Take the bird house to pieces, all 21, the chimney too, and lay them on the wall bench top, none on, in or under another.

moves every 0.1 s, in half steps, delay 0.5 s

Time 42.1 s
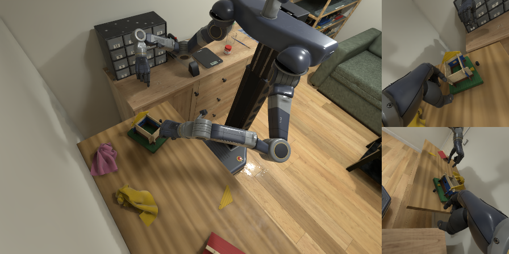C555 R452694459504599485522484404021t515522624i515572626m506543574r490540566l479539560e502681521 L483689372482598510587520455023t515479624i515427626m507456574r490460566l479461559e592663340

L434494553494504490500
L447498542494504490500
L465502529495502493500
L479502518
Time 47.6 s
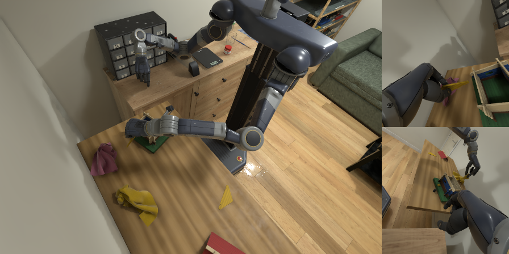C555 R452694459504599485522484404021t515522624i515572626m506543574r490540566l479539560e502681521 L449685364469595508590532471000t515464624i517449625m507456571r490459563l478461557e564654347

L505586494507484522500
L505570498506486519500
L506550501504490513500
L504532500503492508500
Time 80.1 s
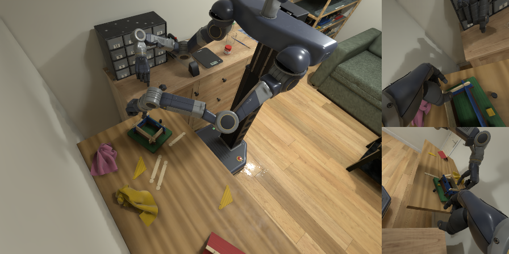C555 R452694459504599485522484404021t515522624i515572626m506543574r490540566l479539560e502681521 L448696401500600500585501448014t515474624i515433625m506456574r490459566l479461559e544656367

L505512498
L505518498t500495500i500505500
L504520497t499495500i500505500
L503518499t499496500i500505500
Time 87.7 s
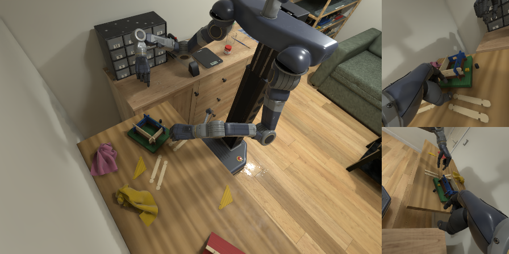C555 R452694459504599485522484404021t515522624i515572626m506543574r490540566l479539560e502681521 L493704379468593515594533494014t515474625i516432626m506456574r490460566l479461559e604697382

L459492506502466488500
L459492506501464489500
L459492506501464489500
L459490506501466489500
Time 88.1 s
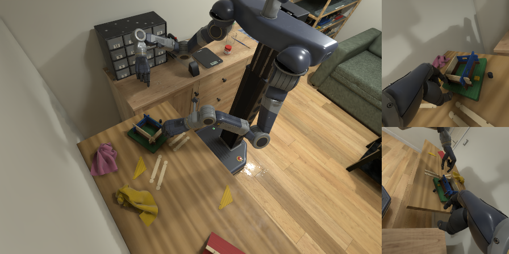C555 R452694459504599485522484404021t515522624i515572626m506543574r490540566l479539560e502681521 L484700380473596508595525520014t515473625i516432626m506456574r490460566l479461559e594694376

L461492506501466489500
L459494506501464489500
L459494506502466488500
L460496504502466488500e425446522
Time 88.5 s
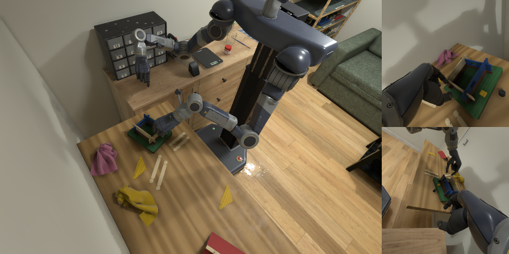C555 R452694459504599485522484404021t515522624i515572626m506543574r490540566l479539560e502681521 L475699381481598503588516545014t515473625i516432626m506456574r490460566l479461559e578689371

L460500504499466488500
L461502505499468488500
L470506505502476492500
L480510503500484496500
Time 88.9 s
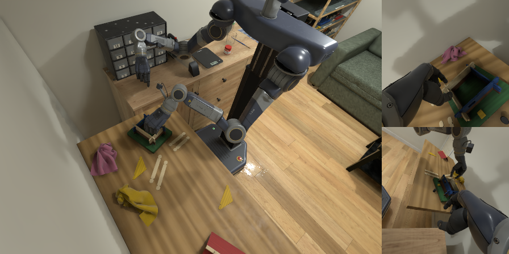C555 R452694459504599485522484404021t515522624i515572626m506543574r490540566l479539560e502681521 L465698383489599500574508567014t515473625i516432626m506456574r490460566l479461559e561680373

L492508498
hold
hold
L504500500
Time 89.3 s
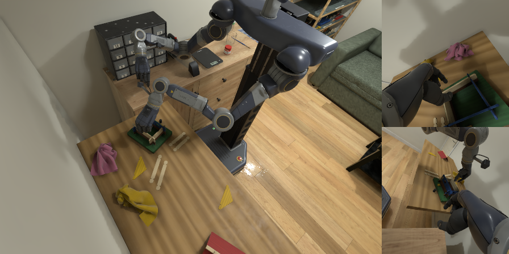C555 R452694459504599485522484404021t515522624i515572626m506543574r490540566l479539560e502681521 L456698384499600500556501583014t515473625i516432626m506456574r490460566l479461559e546668380

hold
hold
L502506501t500495500i500507500
L504516502
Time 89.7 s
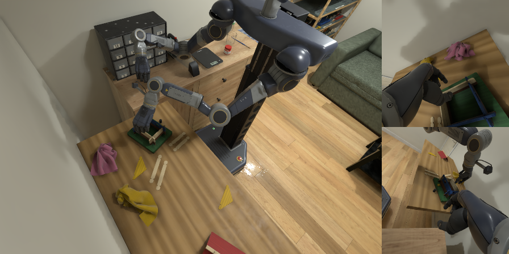C555 R452694459504599485522484404021t515522624i515572626m506543574r490540566l479539560e502681521 L454700384500600500551500586014t515473625i516432626m506456574r490460566l479461559e542665383

L504520500t500495500i500507500
L503518499t500495500i501508500
L503514499t500495500i501507500
L503508499t500495500i501508499
L503502499t500495500i501507499
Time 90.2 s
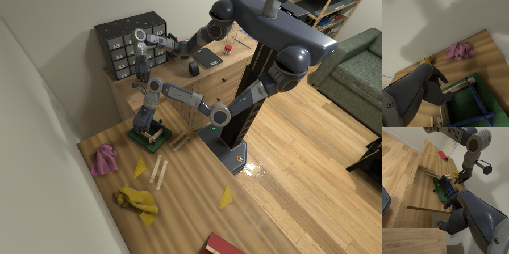C555 R452694459504599485522484404021t515522624i515572626m506543574r490540566l479539560e502681521 L454700384500600500552500586013t515473625i515433626m506456574r490460566l479461559e542665384

Lt500495500i500504499
Lt500498499i500502499
Lt500497499i500504499m500500499r500500499l500500499
Li500502499m500500498r500500498l500500498
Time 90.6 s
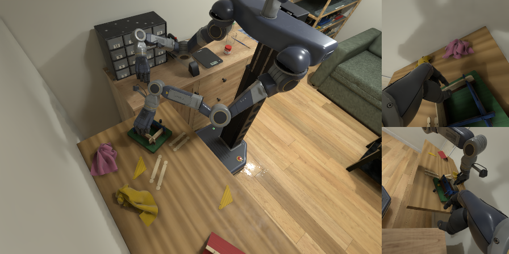C555 R452694459504599485522484404021t515522624i515572626m506543574r490540566l479539560e502681521 L454705384500600500552500586002t515466625i516443626m506456574r490460566l479461559e543667384

Lm500500497r500500497
L504496500i500501499l500500498
L504490500
L503486499
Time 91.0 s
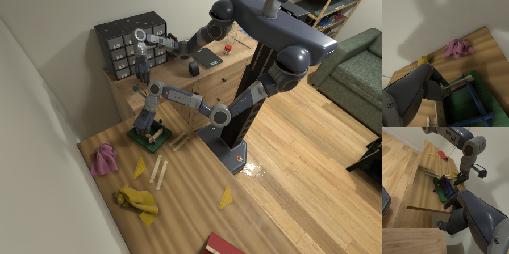C555 R452694459504599485522484404021t515522624i515572626m506543574r490540566l479539560e502681521 L454705384500600499552500586000t515464625i517448626m506456574r490460566l479461559e543667384

L503482499
L503478499
L503478499
L503484499
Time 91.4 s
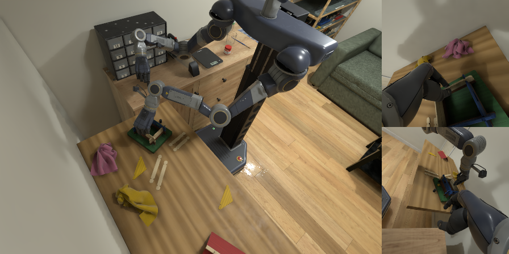C555 R452694459504599485522484404021t515522624i515572626m506543574r490540566l479539560e502681521 L454705384500600499552500586000t515464625i517449625m506456571r490460563l478461557e543667384

hold
hold
hold
L510496489498514508500
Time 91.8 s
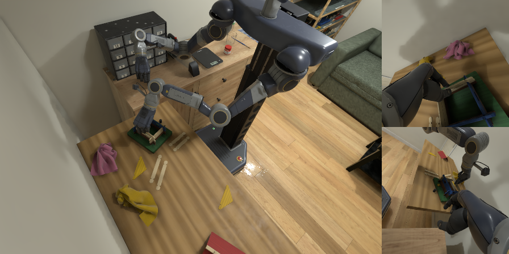C555 R452694459504599485522484404021t515522624i515572626m506543574r490540566l479539560e502681521 L454702384500600500552500586000t515465625i517449625m506456571r490460563l478461557e542666384

L519492476495526513500
L531492458495532513500
L539492442495532513500e573542443
L544498433494532515500e582542446
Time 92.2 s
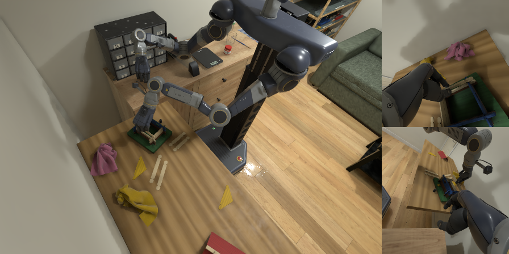C555 R452694459504599485522484404021t515522624i515572626m506543574r490540566l479539560e502681521 L454700384500600500552500586000t515465625i517449625m506456571r490460563l478461557e542665384

L544502433494532515500
L544506433495532513500
L545508431495532513500
L546508429494532515500
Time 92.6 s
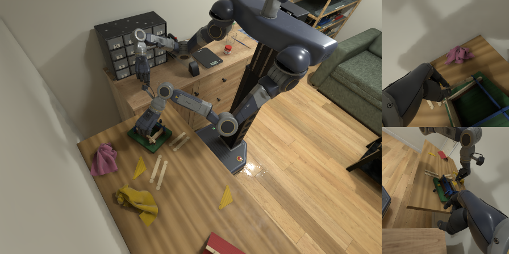C555 R452694459504599485522484404021t515522624i515572626m506543574r490540566l479539560e502681521 L458698377491600497567508574000t515465625i517450625m506456571r490460563l478461557e551672376

L546508429494532515500
L545510431494532515500e571514485
L543514430494532515500e566504482
L543522430495530513500e558500483
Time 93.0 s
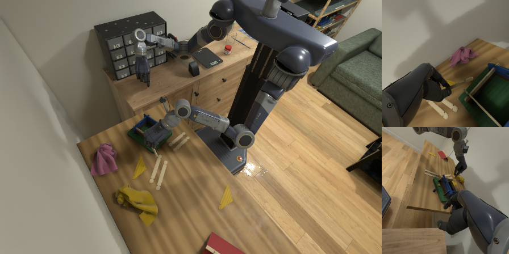C555 R452694459504599485522484404021t515522624i515572626m506543574r490540566l479539560e502681521 L467699362480598497581519555000t515465625i517450625m506456571r490460563l478461557e570682367

L540530435495532513500
L536544444494532515500
L531554453494532515500
L523558469494532515500
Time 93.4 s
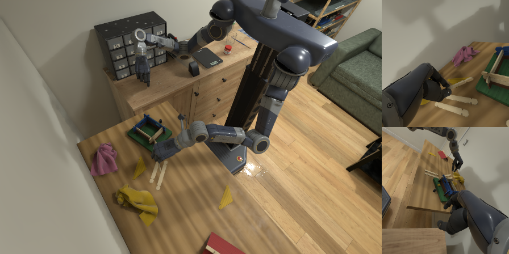C555 R452694459504599485522484404021t515522624i515572626m506543574r490540566l479539560e502681521 L476701347468595499589531533000t515465625i517450625m506456571r490460563l478461557e587687365

L513554480494530515500
L506542492496524512500
L504524497496514507500
L503510499498506504500
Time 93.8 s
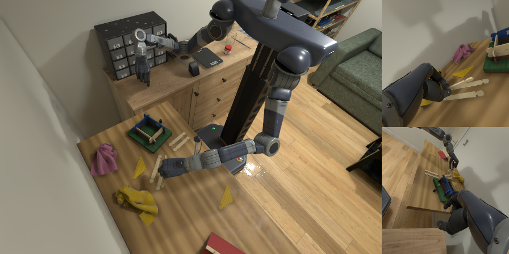C555 R452694459504599485522484404021t515522624i515572626m506543574r490540566l479539560e502681521 L484710333458591504591541510000t515465625i517450625m506456571r490460563l478461557e599687361

L504502502
hold
hold
hold
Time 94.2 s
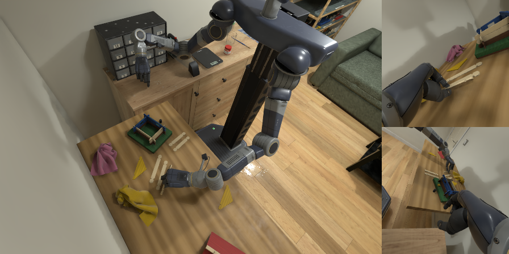C555 R452694459504599485522484404021t515522624i515572626m506543574r490540566l479539560e502681521 L486720329451587510587549491000t515465625i517450625m506456571r490460563l478461557e598687361

hold
L501498503
hold
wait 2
Lt501498499
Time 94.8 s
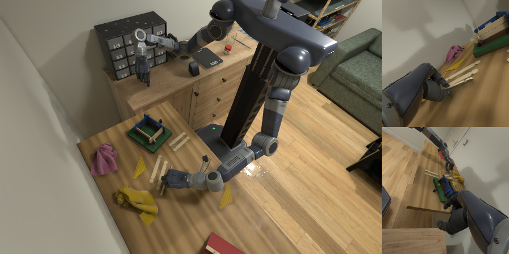C555 R452694459504599485522484404021t515522624i515572626m506543574r490540566l479539560e502681521 L486721329451586510586550490000t515465625i517450625m506456571r490460563l478461557e597687362

Lt500501500
Lt500501500i500498501
Lt500502500i499496501
Lt500503500i499494502
Lt500507500i498487501m500500501r500500501l500500501
Lt500514499i498483500m500500502r500500502l500500502
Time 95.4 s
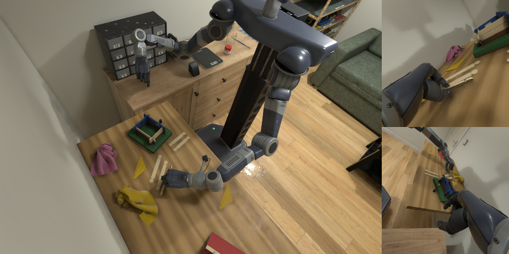C555 R452694459504599485522484404021t515522624i515572626m506543574r490540566l479539560e502681521 L486721329451587510586550490000t515465625i517450625m506456571r490460563l478461557e597687362

Lt500515499i498484500
Lt500514498i499493499m500500502r500500502
Lt500512499l501500501
L504502500t500510500i500501499
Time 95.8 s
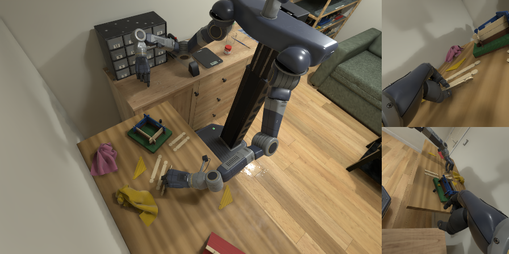C555 R452694459504599485522484404021t515522624i515572626m506543574r490540566l479539560e502681521 L486721329451587510586550490000t515468625i517449626m506456571r490460563l478461557e597687362

L509502500t500509501
L512500499t500508502
L513498500t500507502
L515492501
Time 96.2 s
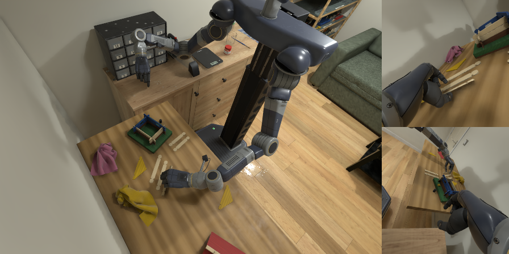C555 R452694459504599485522484404021t515522624i515572626m506543574r490540566l479539560e502681521 L486720329451586510586550490017t515476623i515432626m506456573r490460565l478461559e597687362

L518484500t499504501
L511474506502494496500
L500464518503480490500t500493500
L490452536505470487500t500490500
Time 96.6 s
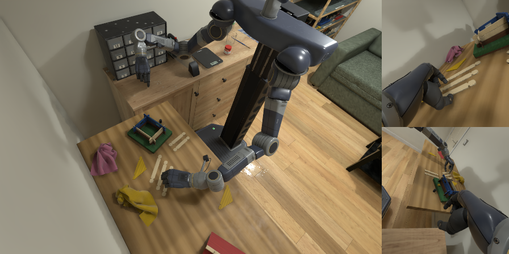C555 R452694459504599485522484404021t515522624i515572626m506543574r490540566l479539560e502681521 L487720329451586510586550490021t516480623i515433625m506456574r490460566l479461559e598687362

L484442553506468485500t500489500
L477444565506470485500
L474454572506468488500
L471464577506466488500t500499500
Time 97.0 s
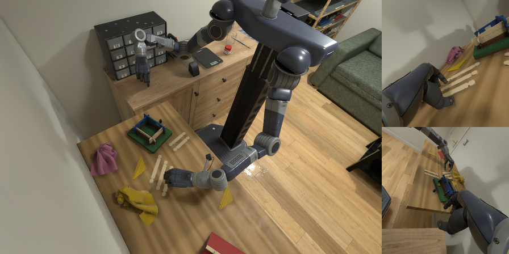C555 R452694459504599485522484404021t515522624i515572626m506543574r490540566l479539560e502681521 L490717330452587510587549492026t515485624i515433625m506456574r490460566l479461559e600688363

L472474580506468485500
L471482582506468485500e440496507
L471486582505466487500e433488503
L471488582505466487500
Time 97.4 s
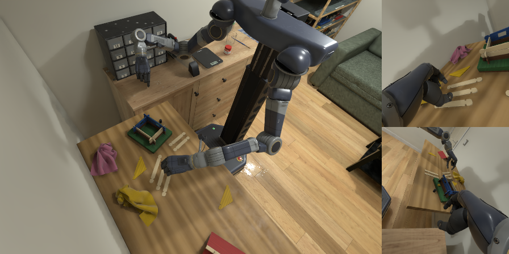C555 R452693459504599485522484404021t515522624i515572626m506543574r490540566l479539560e502681521 L486706340461592503591539513015t515475624i515433625m506456574r490460566l479461559e601689364

L471490582505468487500
L471490582505468487500
L470490584506468485500
L470490584507468486500
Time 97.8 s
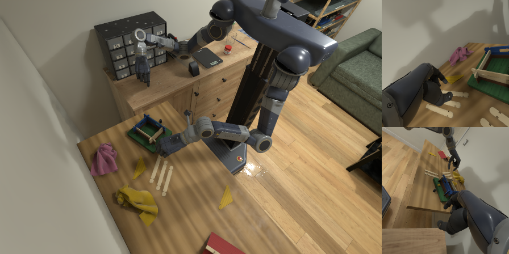C555 R452694459504599485522484404021t515522624i515572626m506543574r490540566l479539560e502681521 L480700357470596499589528537014t515474624i515433625m506456574r490460566l479461559e591690368

L470492584507468486500e406452541
L474498576506468485500e414452548
L477504565505470487500e428456555
L484508548504474488500
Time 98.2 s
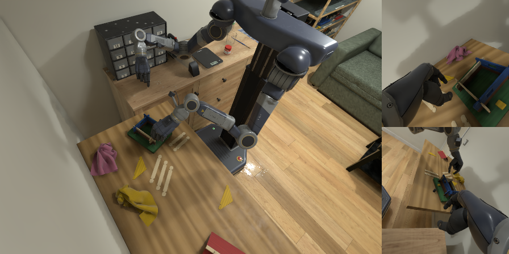C555 R452694459504599485522484404021t515522624i515572626m506543574r490540566l479539560e502681521 L473698376481598496579517559014t515474624i515433625m506456574r490460566l479461559e573685370

L493510530504482493500
L499510515502492496500
hold
L502500501
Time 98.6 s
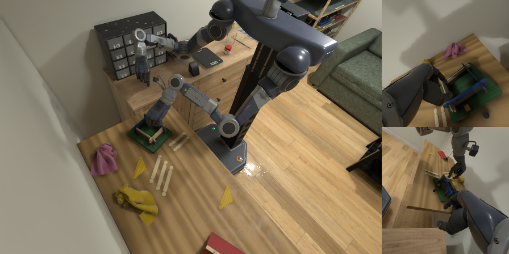C555 R452694459504599485522484404021t515522624i515572626m506543574r490540566l479539560e502681521 L467697394493600498563506577014t515474624i515433625m506456574r490460566l479461559e552676379

hold
hold
L504508497t500495500i500504500
L502516496
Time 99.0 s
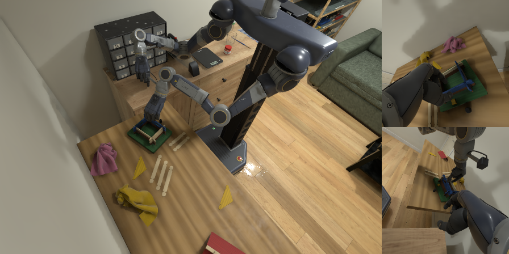C555 R452694459504599485522484404021t515522624i515572626m506543574r490540566l479539560e502681521 L464700402500600499551501586014t515474624i515433625m506456574r490460566l479461559e545671388

L502520496
L504518497t500496500i500504500
L503514499t500496500i500504500
L503508499t500496500i501504500
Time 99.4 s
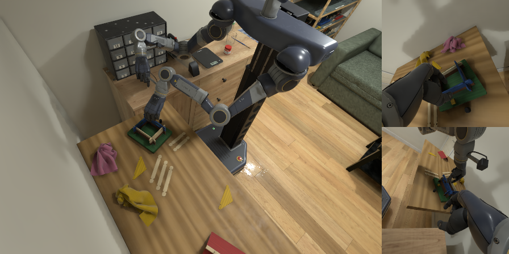C555 R452694459504599485522484404021t515522624i515572626m506543574r490540566l479539560e502681521 L464700402500600499552501586014t515474624i515433625m506456574r490460566l479461559e544671388

L503504499t500496500i501504500
Lt500496500i501504500
Lt500496500i500504500
Lt500495500i500504500
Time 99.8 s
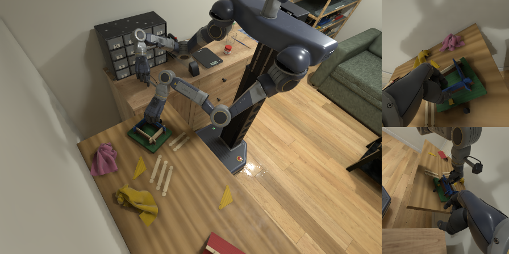C555 R452694459504599485522484404021t515522624i515572626m506543574r490540566l479539560e502681521 L464704401500600499552500586006t515468624i515438625m506456574r490460566l479461559e546672388

Lt500495500i500504500
Lt500500499i501505500
L503494499t500496499i500503499
L503490499m500500498r500500498l500500499
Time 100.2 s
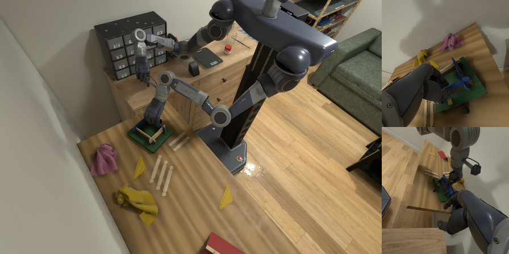C555 R452694459504599485522484404021t515522624i515572626m506543574r490540566l479539560e502681521 L464705401500600499552501586000t515463624i516443625m506456574r490460566l479461559e546673388

L503486499t500494499i500503499l500500498
L504482500m500500497r500500498
L504478500
L503478499
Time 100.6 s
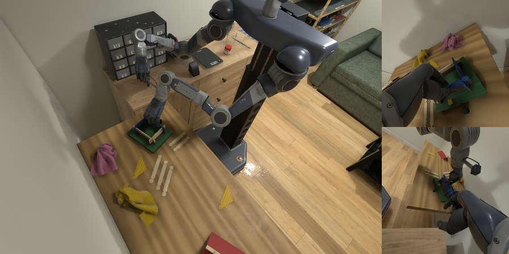C555 R452694459504599485522484404021t515522624i515572626m506543574r490540566l479539560e502681521 L464705401500600499552501586000t515462625i516445626m506456574r490460566l479461559e546673388

L502486501r500499499l500499499
L502494501
hold
hold
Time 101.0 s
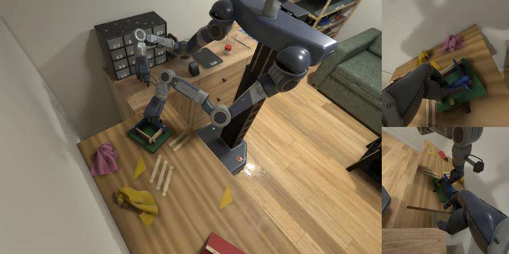C555 R452694459504599485522484404021t515522624i515572626m506543574r490540566l479539560e502681521 L464702401500600499552501586000t515460625i516445626m506456571r490460564l479461558e545672388

hold
hold
L504500497
hold
hold
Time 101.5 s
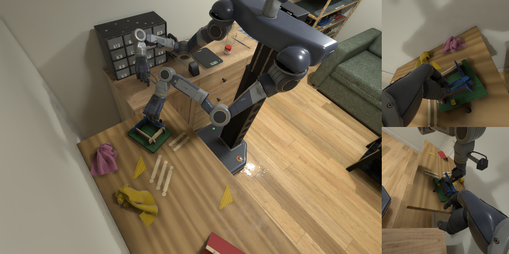C555 R452694459504599485522484404021t515522624i515572626m506543574r490540566l479539560e502681521 L464700401500600499552501586000t515460625i516445626m506456571r490459563l478460557e545671388

hold
L509494487499512506500
L517490471496526512500
L528490447494532515500
L533492427494532515500e576540436
L539496412494532515500
L544500403495532513500
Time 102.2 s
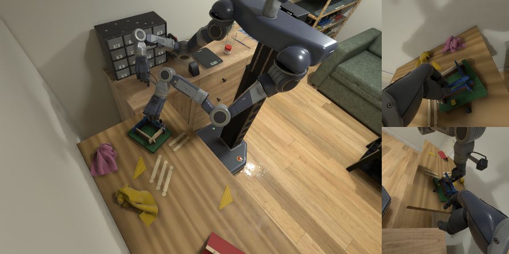C555 R452694459504599485522484404021t515522624i515572626m506543574r490540566l479539560e502681521 L464700401500600499552501586000t515460625i516445626m506456571r490459563l478460557e545671388

L545506401495532513500
L544508399494532515500e605534480
L544510399494532515500e598526486
L544510399494532515500e588518492
